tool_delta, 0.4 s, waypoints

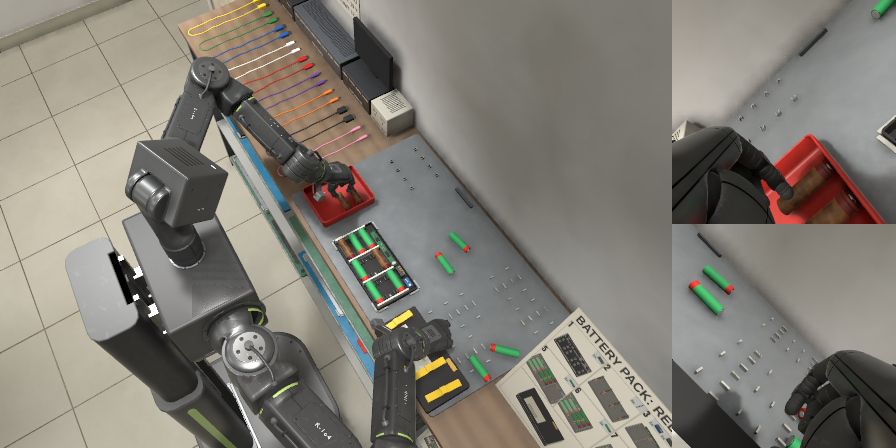R 122 1268 465, 8 99 6, 82 -10 56, 16, tips 13 19 91, 14 59 91, 5 37 62, -9 34 56, -18 33 50. L -77 1300 896, 0 100 0, -88 0 -48, 12, tips 13 -22 104, 13 -57 105, 5 -37 62, -8 -34 55, -18 -33 50. Base. Camera 1370, -6 85 52, 100 7 0

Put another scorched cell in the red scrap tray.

R500500500500500500501m501500500r500501499l500499499 L500500495500500500501t500499500i500501500m500500500r500500500l500500500 B500500500
